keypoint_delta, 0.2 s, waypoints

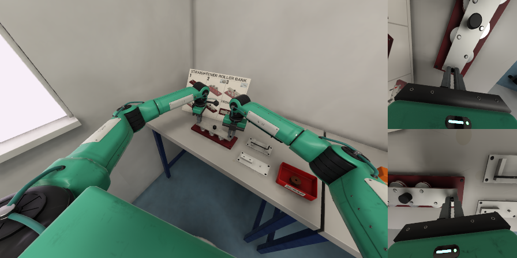R 207 524 507, 0 100 0, 91 0 -43, 8. L 35 522 638, 0 100 1, -41 1 -91, 8. Base. Camera 580, 0 68 73, 100 0 0

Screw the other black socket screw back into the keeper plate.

R501500502515500505487500496 L501501500495500512504501485 B500500500
